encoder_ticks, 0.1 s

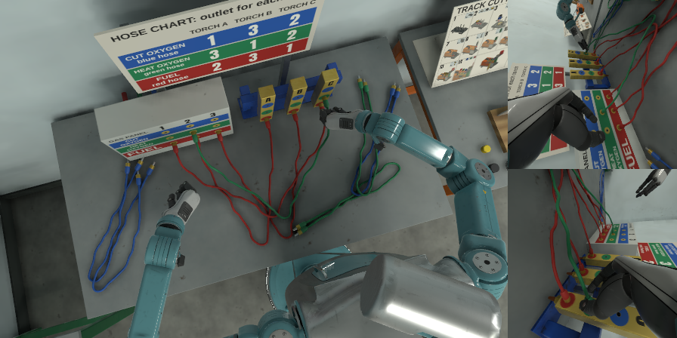R joints 56 34 -53 100 50 -52 -45, 592 -102 142, 68 -7 -73, 11 99 0, 11, tips 15 29 124, 15 65 125, 7 44 74. L joints 98 98 -87 126 86 -43 -45, 448 402 255, 57 30 -77, -47 88 0, 10, tips 15 -29 124, 15 -64 126, 7 -43 74. Torso joints 348. Base. Camera 268 243 1274, 18 -5 -98, -27 -96 0
2688,2434,1439,3183,2614,1462,1531,11,15,29,124,15,65,125,7,44,74,3167,3166,1058,3478,3024,1558,1534,10,15,-29,124,15,-64,126,7,-43,74,348,0,0,2048

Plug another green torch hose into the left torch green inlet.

2682,2433,1444,3192,2592,1462,1550,10,15,29,124,15,64,125,7,44,74,3167,3166,1058,3478,3025,1558,1534,10,15,-29,124,15,-64,126,7,-43,74,348,0,0,2048
